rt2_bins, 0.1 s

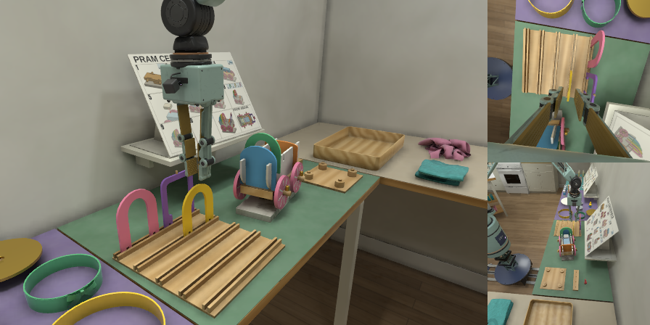R 840 206 181, -1 -1 -100, 100 3 -1, 32. Base. Camera 302 731 462, 57 -75 -34, -80 -61 0

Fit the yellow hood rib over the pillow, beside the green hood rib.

0 128 128 124 128 128 128 209 128 128 128
